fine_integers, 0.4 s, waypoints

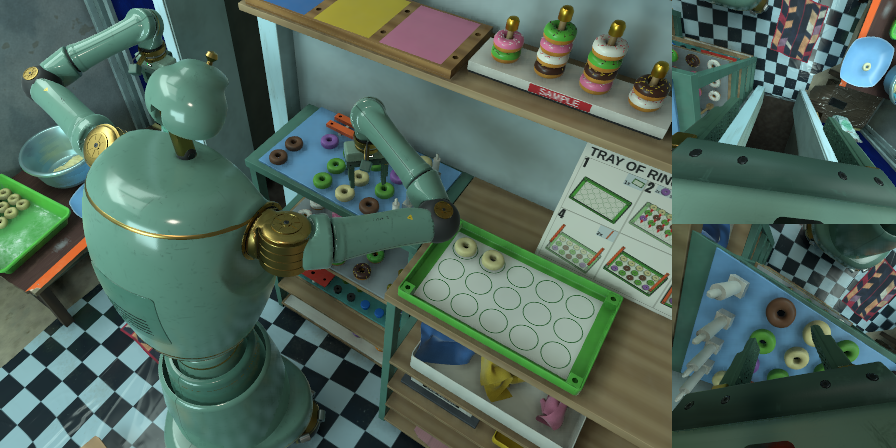R 471 -199 104, 0 0 -100, -66 75 0, 68. L 407 421 169, 0 0 -100, 1 100 0, 110. Base. Camera -355 -700 1105, 51 38 -77, 56 -83 -3
47126,-19943,10387,11055,-29390,36,6798,40671,42054,16859,108,31414,-26,11000,0,0,0

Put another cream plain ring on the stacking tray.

46967,-12918,6433,11051,-29388,-15,6798,40677,42049,16866,108,31410,-45,11000,16,25,-2
